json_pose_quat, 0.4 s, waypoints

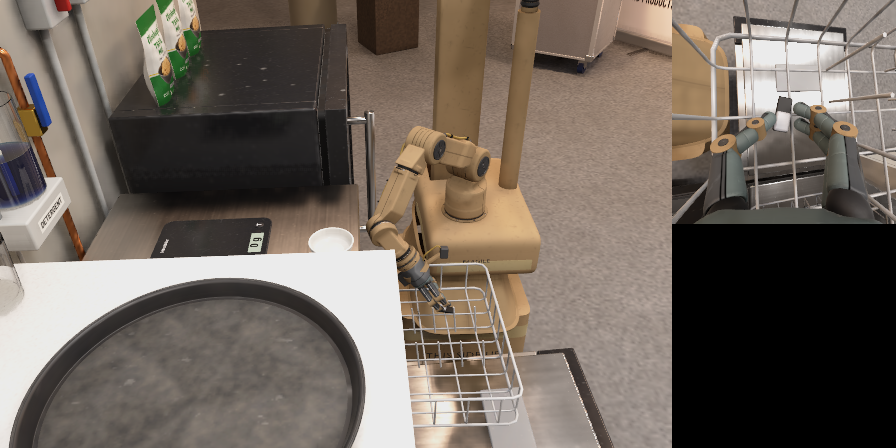R 370 -96 460, 18 59 -78, 98 -2 21, 17, tips 0 -15 120, 10 16 122, -10 17 121. Camera 1398 -267 1413, -82 -5 -57, -2 100 -6
{"arm": {"position": [0.370, -0.096, 0.460], "rotation": [0.147, -0.652, -0.684, -0.294], "gripper": 0.017, "thumb": [0.000, -0.015, 0.120], "index": [0.010, 0.016, 0.122], "middle": [-0.010, 0.017, 0.121]}}

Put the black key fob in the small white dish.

{"arm": {"position": [0.369, -0.096, 0.449], "rotation": [0.144, -0.653, -0.684, -0.292], "gripper": 0.028, "thumb": [0.000, -0.022, 0.123], "index": [0.010, 0.021, 0.124], "middle": [-0.010, 0.021, 0.123]}}
